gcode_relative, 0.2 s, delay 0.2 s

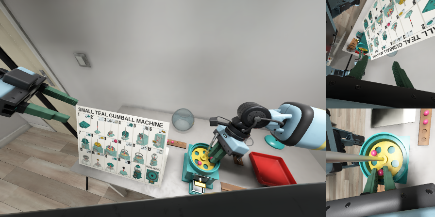R 286 -213 152, -22 42 -88, 96 -5 -26, 15. L 359 238 372, 11 -66 -74, 99 17 0, 59. Base. Camera 116 -7 575, 74 -6 -67, -8 -100 0

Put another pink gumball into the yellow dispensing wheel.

T1 G91 G1 X0.2 Y0.0 Z-0.8 A0.0 B0.0 C0.0 S9.3
